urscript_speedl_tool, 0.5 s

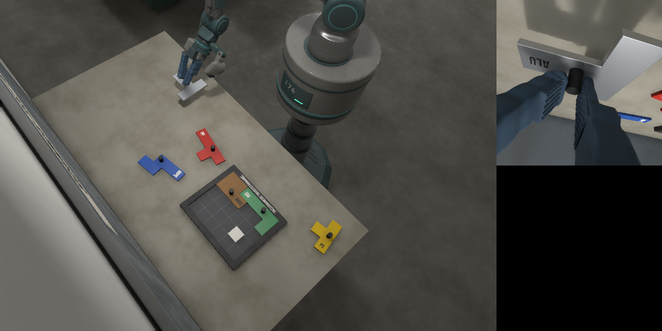R -166 1024 868, -44 78 -44, 68 -3 -73, 15. Base. Camera 1103, 7 89 45, 100 -7 0

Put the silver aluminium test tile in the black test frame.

speedl(in_tool([-0.016, 0.028, 0.001, 0.00, 0.00, 0.00]), a=5)
rq_move(255)
set_base([0.000, 0.000, 0.000])
